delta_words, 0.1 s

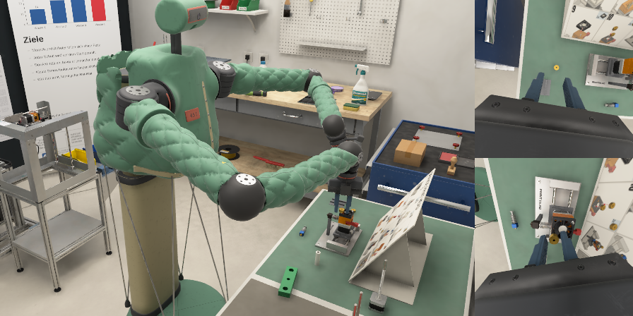R 372 765 1275, 0 100 -1, 98 0 -18, 27. L 453 749 1508, 35 91 -24, -57 0 -82, 39. Base. Camera 900, 0 41 91, 100 -1 0

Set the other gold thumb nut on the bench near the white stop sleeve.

R right 0 cw 28 L right 0 B500500500
